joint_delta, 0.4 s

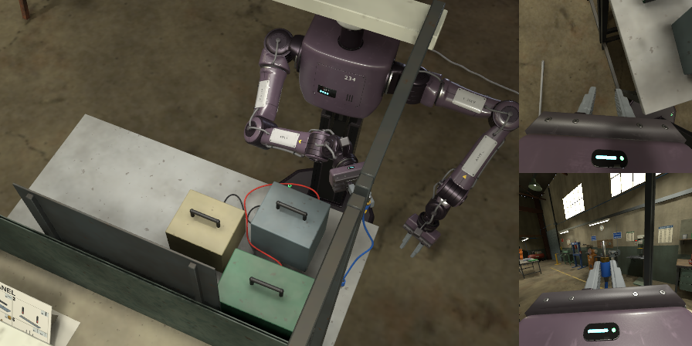R joints 65 -5 -49 87 3 -39 39, 631 206 693, 79 58 21, 59 -81 1, 17. L joints 94 91 -122 112 -39 -7 80, 432 387 155, 37 -17 -91, -42 -91 0, 35. Torso joints 874. Base. Camera 1442 221 2046, -50 -19 -85, -36 93 0

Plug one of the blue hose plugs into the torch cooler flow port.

R448514481515530537473484 L497498498498505500499500 T502 B500500500
